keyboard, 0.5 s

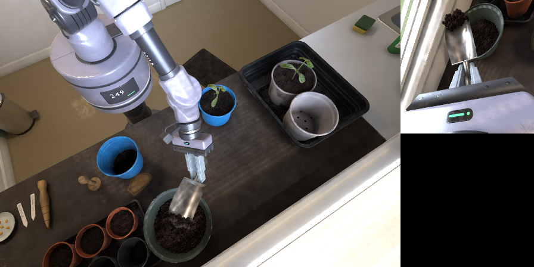R -31 645 136, 11 75 -66, -86 40 31, 17. Camera 1712, -3 92 40, 100 4 0

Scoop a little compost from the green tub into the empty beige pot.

> d64 r9 w54 i1 q18 l1 x17
